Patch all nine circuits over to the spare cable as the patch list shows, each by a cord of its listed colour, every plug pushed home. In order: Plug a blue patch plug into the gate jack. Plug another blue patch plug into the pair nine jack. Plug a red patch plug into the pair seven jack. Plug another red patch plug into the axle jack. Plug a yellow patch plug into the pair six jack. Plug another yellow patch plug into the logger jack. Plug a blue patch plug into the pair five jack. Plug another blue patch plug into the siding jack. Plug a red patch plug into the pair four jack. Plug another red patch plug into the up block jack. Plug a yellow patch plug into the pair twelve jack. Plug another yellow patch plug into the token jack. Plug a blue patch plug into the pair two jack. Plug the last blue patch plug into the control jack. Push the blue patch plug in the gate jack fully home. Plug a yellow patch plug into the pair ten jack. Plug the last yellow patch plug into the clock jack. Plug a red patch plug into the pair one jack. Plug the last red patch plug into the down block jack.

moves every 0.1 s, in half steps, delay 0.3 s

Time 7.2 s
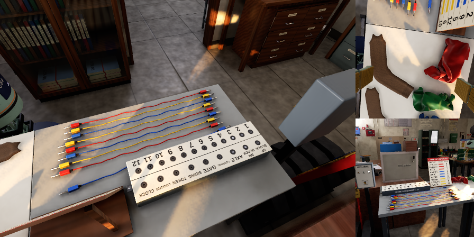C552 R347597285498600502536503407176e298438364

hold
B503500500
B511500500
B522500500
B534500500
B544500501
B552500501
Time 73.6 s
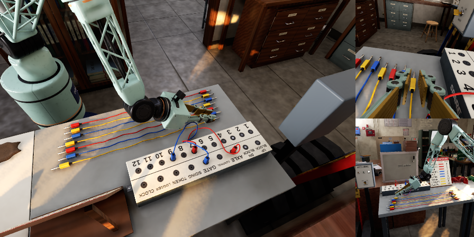C552 R542661381579551534539502408019e432514382

R500526500498502501500
R500518500
hold
R500504500500500500500
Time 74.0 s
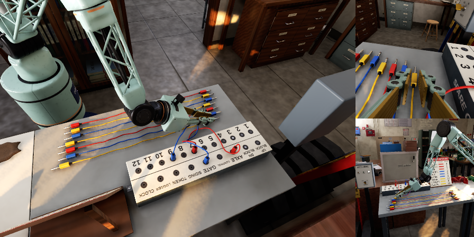C552 R542667381579551534538502408019e435517380

R500500500
R502500499500500500481
hold
hold
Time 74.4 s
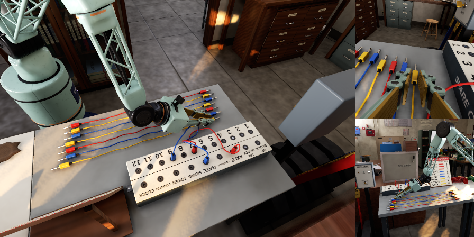C552 R542668381579551534538502408019e435518380

hold
hold
hold
hold
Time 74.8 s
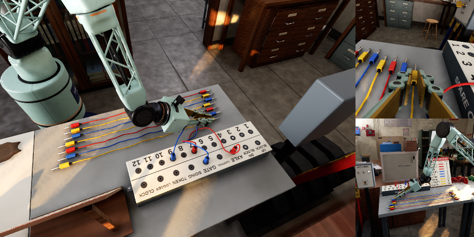C552 R542668381579551534538502408013e435518380

hold
R500486500
R499470498
R499450498498500504500
R499440498495498511500
R500438500489496520500
R501444497485494527500
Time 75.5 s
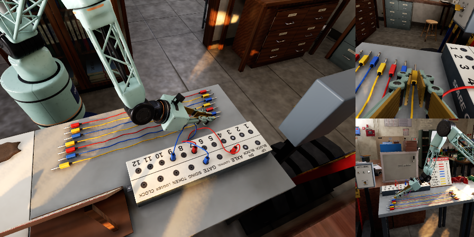C552 R542662381579551533538502407013e432514382

R504452492483496531500
R507458488484496530500
R507464488485496527500
R507468488484498523500
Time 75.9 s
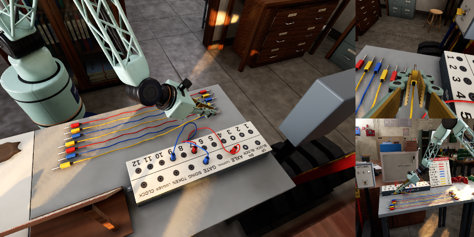C552 R542651381568566531541501409013e424501392

R505472489486498522500
R507474488486498522500
R507474488487496523500
R508474490487496523500
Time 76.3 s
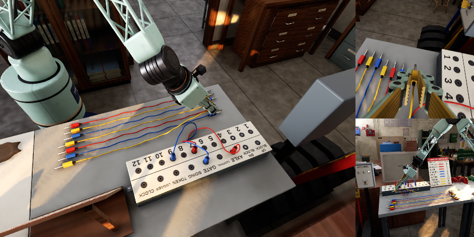C552 R543644378555580525543499410013e421495399

R508474487485496525500
R510472486484496526500
R513468484482496530500
R515468483481496532500
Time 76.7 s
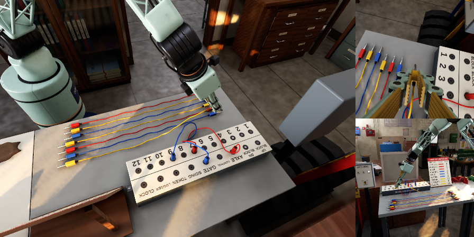C552 R545638375540589519546498411013e422495404

R514470481480496535500
R512472479479496536500
R511474478478496535500
R510476476478496535500
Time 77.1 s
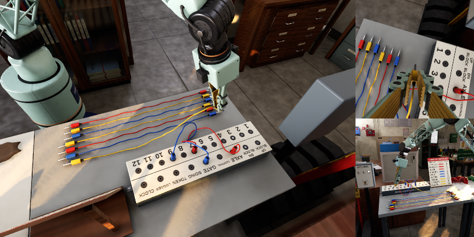C552 R548631372520598509550498413013e430499408

R510480476479494536500
R509484474479494536500
R509488474479496536500
R508492473477496537500
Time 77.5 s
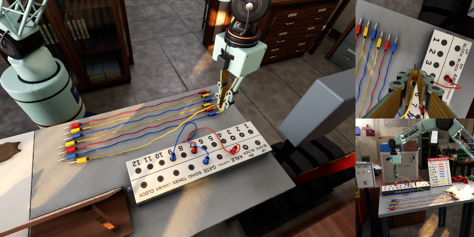C552 R550625367496600495553498415013e442510410

R506498474480494538500
R504502473480494535500
R499504470483496531500
R494508470485496527500
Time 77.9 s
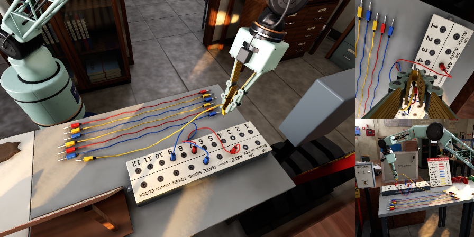C552 R552623361474595482556500417013e458529411

R490512471489498520500
R490512475
R491510484
hold
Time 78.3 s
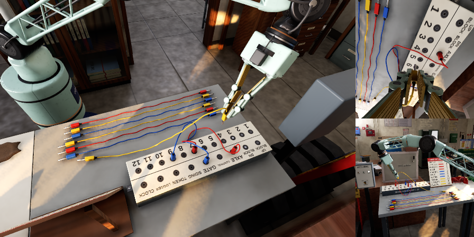C552 R552623354459587473558502419013e469546411

hold
hold
R500500500
hold
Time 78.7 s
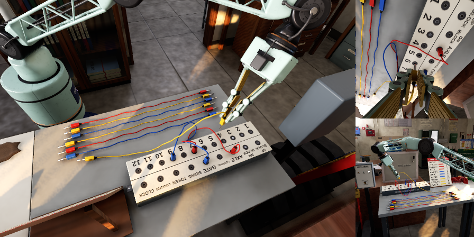C552 R551625352458586472558502419013e469547410

R494500495
R482502488
R469506475
R456508467
R452524462
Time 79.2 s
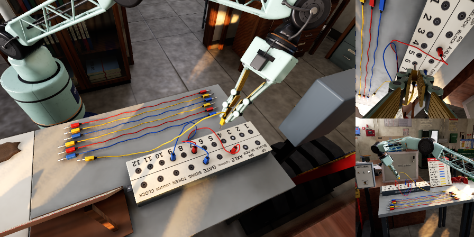C552 R550625352457586472558502419013e468545410

R457544466
R473560478
R487562492
R497552499
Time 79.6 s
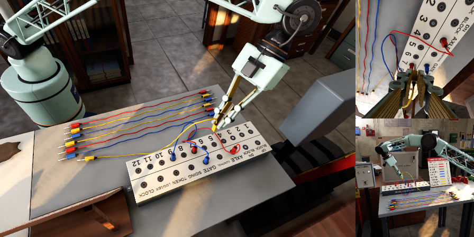C552 R541629345457586472558502419013e462537406

R503540501
R501528502
R501520502
R498518501
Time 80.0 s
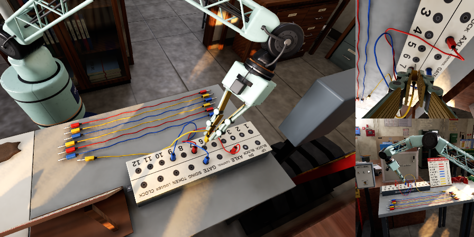C552 R538641343457586472558502419013e463539405

R500520500
R501528502
R501532502
R501536502
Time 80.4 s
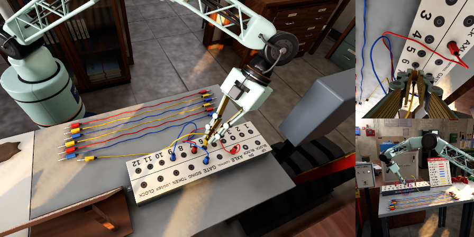C552 R538645343457586471558502419013e463539405

R501536502
R501534502
R501524502
R500516500
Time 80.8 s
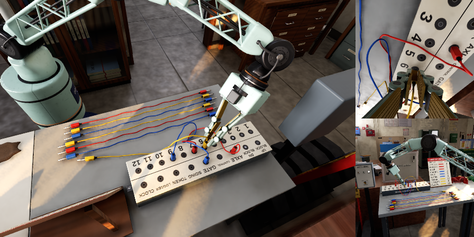C552 R538651343457585471558501419013e465542405

R498508501
R498502501
hold
hold
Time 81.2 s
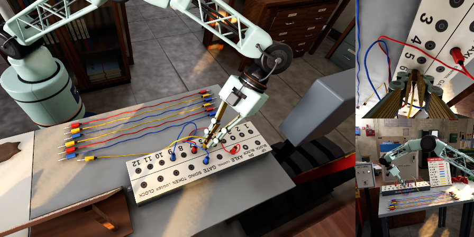C552 R538652343457585471558501419013e465542405

R501502502503500501514
R501502502503500501506
hold
hold
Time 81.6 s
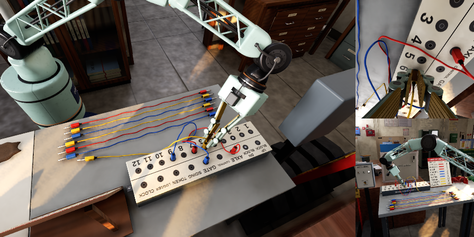C552 R538652343458586471558501419013e464541405

R500498500500500500500
R504488502
R507476510
R511460519
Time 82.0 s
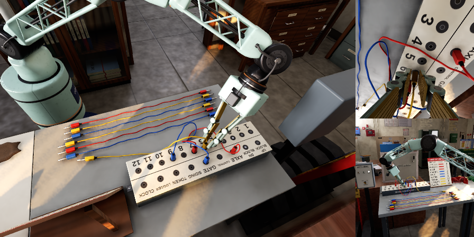C552 R538652344457586472558502419019e464542405

R508448529
R489438537499502503500
R459434540497504507500
R428444530495510511500
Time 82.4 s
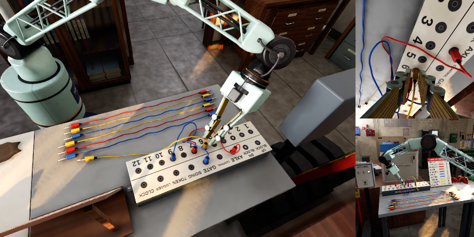C552 R540646346458586472558502419019e464539407

R404462515494514516500
R391482497495518518500
R387492488495518521500
R385502477495518521500
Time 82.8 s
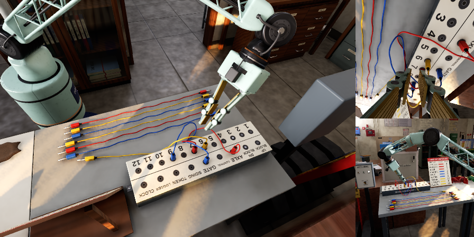C552 R530634353453583471555502416019e457526412

R387512476495518521500
R385516474493518522500
R387524473493518522500
R390530474493518522500
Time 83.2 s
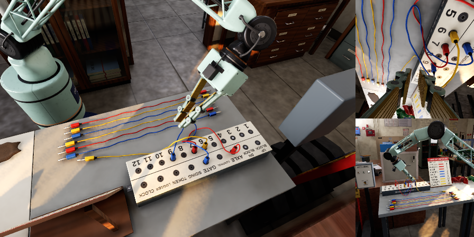C552 R506633350441576473545503411019e450519409

R393532474494518519500
R398538475494516519500
R401544476494516519500
R402554477494516519500
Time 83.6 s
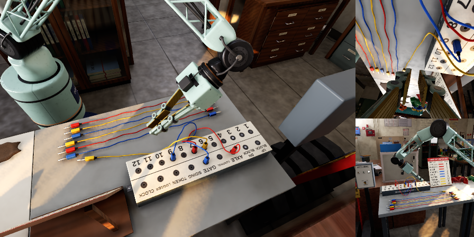C552 R483638344428566477534503406019e447518402

R402560480494516519500
R409560485494514516500
R421558487495510511500
R434550489497506507500
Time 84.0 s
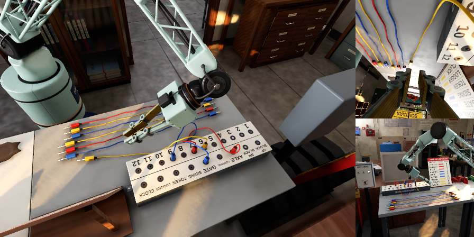C552 R462648339419556482523502403019e447523394

R448542495
R464532498
R478520496
R491512497
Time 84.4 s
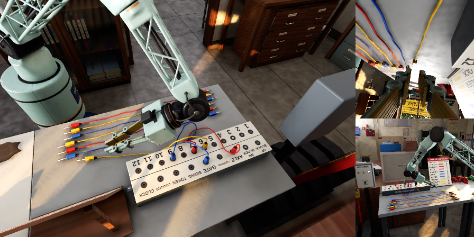C552 R446659337414549486516500401019e448528387

R497504499
hold
hold
R489502498
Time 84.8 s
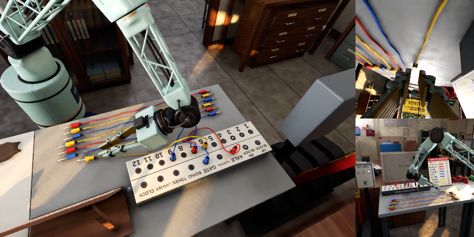C552 R442663336414549486516501401019e447528386

R475506495
R462512494500502500500
R458516492
R460520491
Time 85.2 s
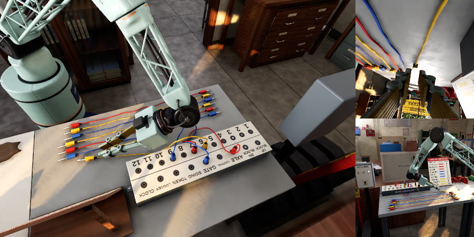C552 R440663336414549486517500401019e446527385

R466522492
R476522497
R487518499
R496510501
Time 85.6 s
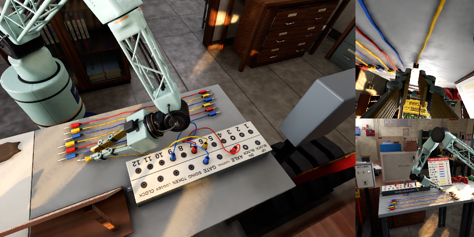C552 R432667334414549487516501401019e444527382

hold
hold
R500500500500500500481
hold
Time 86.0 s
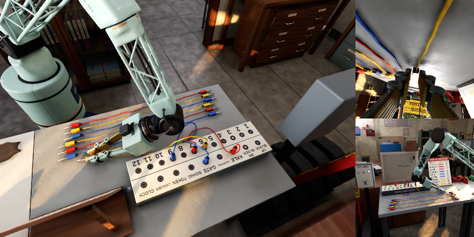C552 R429670334414549487516500401019e445528381

hold
hold
hold
hold
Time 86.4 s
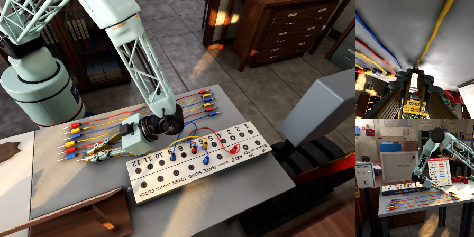C552 R429670334414549487516500401013e445528381

R500486500
R502470499
R506452501501500497500
R513440501501500494500
R525430497501502484500
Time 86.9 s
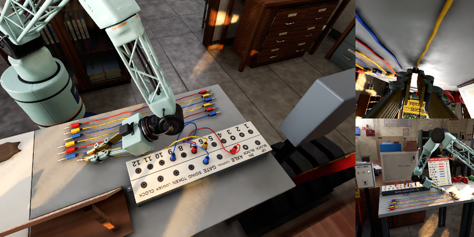C552 R429668334414549487516501401013e444526382

R535432491502504474500
R539438486503506466500
R538446481503506462500
R540452480503506462500
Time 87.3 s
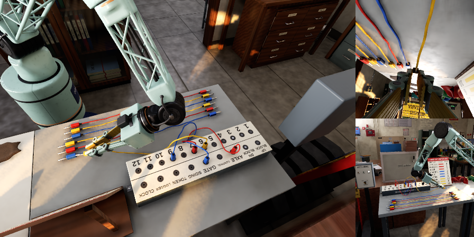C552 R433656334418556487516500401013e434513387

R540456480503504462500
R540460477503504459500
R536460475503504459500
R537460472503504459500
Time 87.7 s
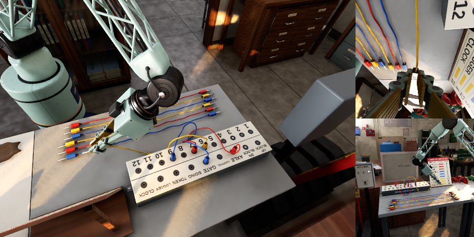C552 R442644330435575491511498401013e420499389

R540462470503504459500
R542464469503504459500
R541468472503504459500
R540472473503506459500
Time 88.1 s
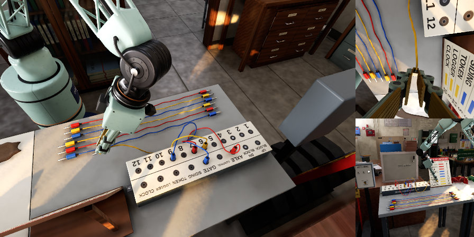C552 R450635325457590495508498400013e405489391

R540472473502506457500
R540474473502504457500
R541476475502504457500
R545482477502504457500
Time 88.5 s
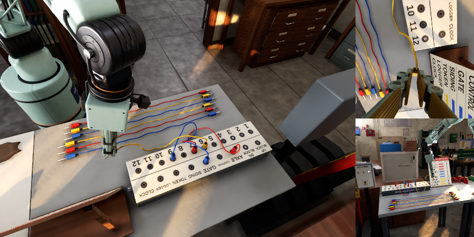C552 R458628319483598498504499400013e394483391

R546486478502504457500
R545488481502504457500
R546494483502504457500
R548500484503504462500
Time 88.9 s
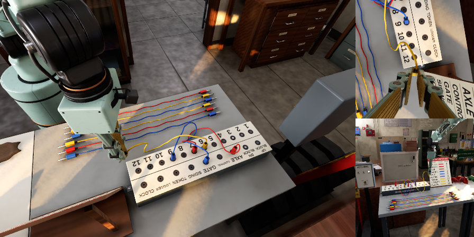C552 R467623314511599500501500400013e385479391

R548504484502506464500
R549506486501504470500
R549506490500502476500
R544508497
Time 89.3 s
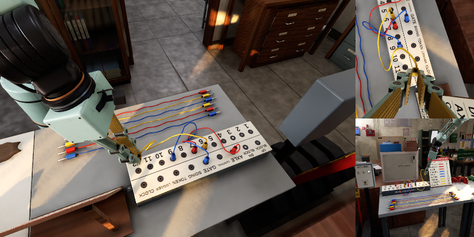C552 R477621310536593501498501400013e381479388

R532508500501502494500
R517504500
R507502500501500497500
hold
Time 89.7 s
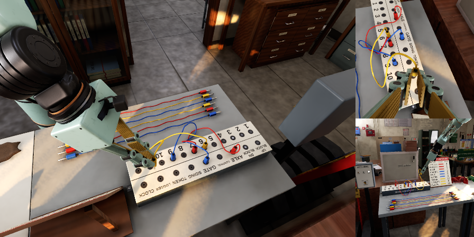C552 R486623309548588501497503400013e383481385

hold
hold
hold
R498514501
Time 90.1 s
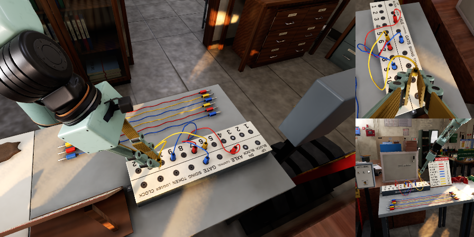C552 R488623309549587501497503400013e384481385

R498528501
R499544498499500498500
R499552498
R499554498
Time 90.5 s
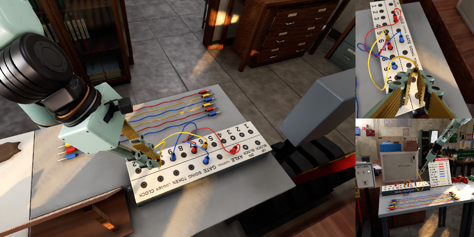C552 R488626309549587501497503400013e384482384

R498550501
R498542501500500500500
R500536500
R500526500
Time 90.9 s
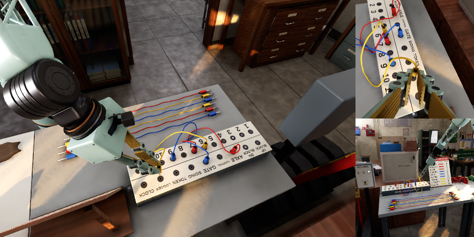C552 R487636309549587501497503400013e388486379

R500520500
R500522500
R500526500
R498534501
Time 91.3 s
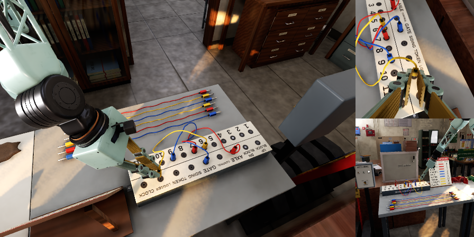C552 R487643309549587501497503400013e390488376

R498534501
R498534501
R500536500
R500532500
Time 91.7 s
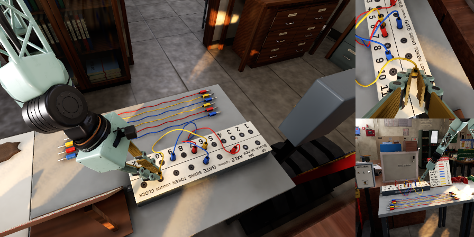C552 R488648309550586501497503400013e392490374

hold
R498510501
R498502501
R497500502
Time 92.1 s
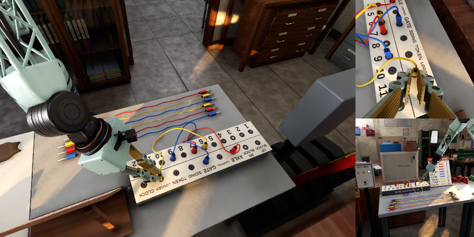C552 R488650309551586501497503400013e393492372

hold
hold
R498500501501500502514
R498500501501500502506
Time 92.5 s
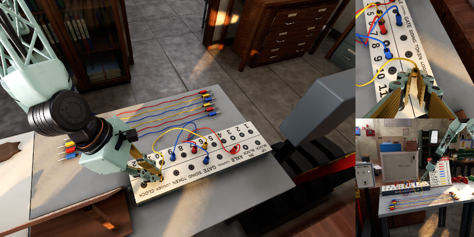C552 R488650309550586501497502400013e393492373

R498498501
hold
hold
hold
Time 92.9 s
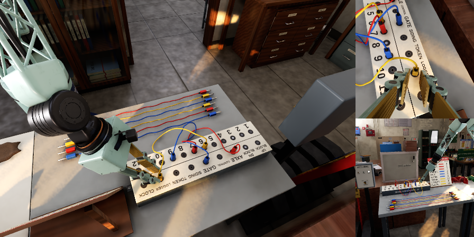C552 R487650309550587501497503400020e393492373

R497494499
R491484501
R482470502
R475456503
